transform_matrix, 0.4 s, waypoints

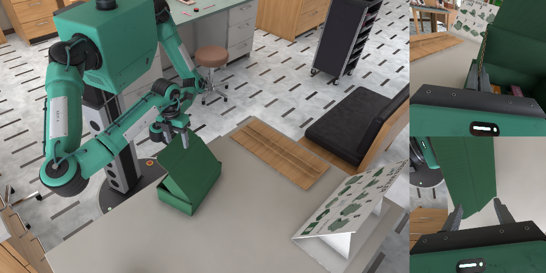R 449 -197 285, 13 -1 -99, 99 -3 13, 64. L 455 -54 106, 99 3 -12, 4 -100 7, 2. Base. Camera 872 -800 1014, -33 64 -69, 89 47 1
right matrix: 0.032 0.991 0.127 0.449 0.999 -0.032 -0.005 -0.197 -0.001 0.127 -0.992 0.285; gripper: 0.064
left matrix: 0.113 0.041 0.993 0.455 0.075 -0.997 0.033 -0.054 0.991 0.071 -0.116 0.106; gripper: 0.002
base: 0.000 0.000 0.000

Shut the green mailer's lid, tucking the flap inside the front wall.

right matrix: 0.034 0.995 0.094 0.445 0.999 -0.034 -0.005 -0.173 -0.002 0.094 -0.996 0.225
left matrix: 0.121 0.045 0.992 0.456 0.075 -0.997 0.036 -0.053 0.990 0.070 -0.124 0.105; gripper: 0.000
